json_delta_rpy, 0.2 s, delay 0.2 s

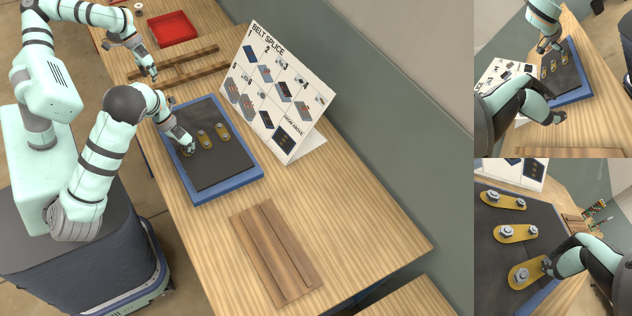R 441 -34 908, -1 0 -100, 48 -88 0, 5, tips 13 27 104, 13 52 105, 6 37 52. L 426 247 1000, 0 -1 -100, -43 90 -1, 17, tips 13 -19 104, 13 -60 105, 5 -36 62. Base. Camera 287 -716 1887, 25 50 -83, 90 -44 0

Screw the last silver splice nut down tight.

{"right": {"grip": 0.00}}
